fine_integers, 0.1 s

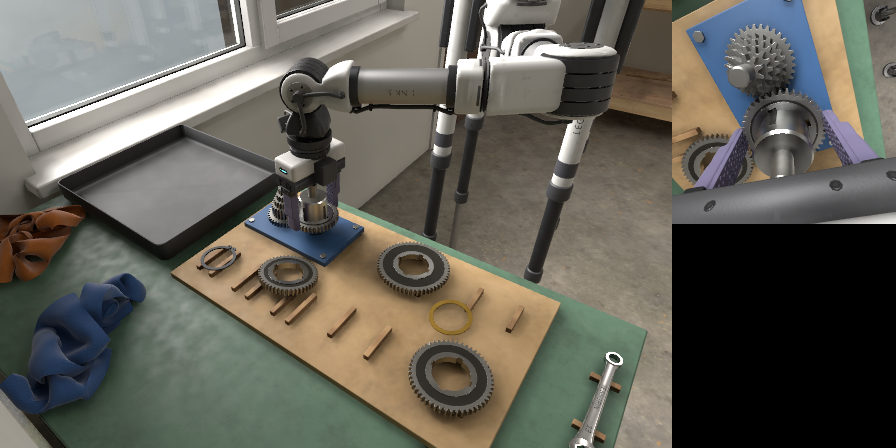R 715 -177 65, 1 0 -100, -97 23 -1, 79. Camera 1232 205 545, -66 -43 -62, -53 85 -3
71462,-17678,6535,-19432,24612,-161,7926

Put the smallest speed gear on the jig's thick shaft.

71271,-17669,6026,-19461,24649,-92,9326
